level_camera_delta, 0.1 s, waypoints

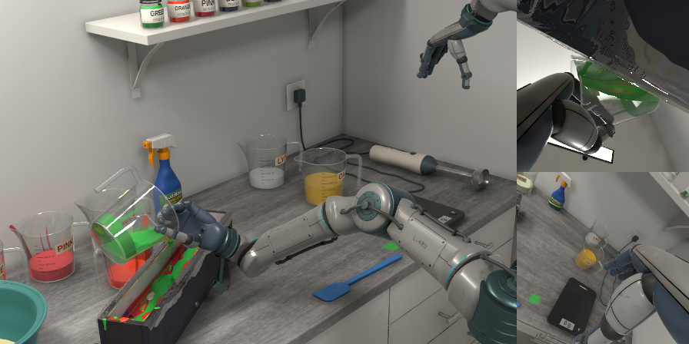R 380 443 1550, 0 100 0, -65 0 76, 93, tips 15 -10 122, 21 103 119, 4 105 123, -13 105 119, -28 101 98. L -206 631 1255, -42 -47 -77, 73 33 -60, 0, tips 16 -40 121, 22 -52 120, 4 -55 122, -12 -59 118, -27 -56 107. Camera 854, -2 38 92, 100 4 0

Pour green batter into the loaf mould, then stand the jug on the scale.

R501500500 L493494493517500485500t504470482i499509497m500509496r500501500l499500500
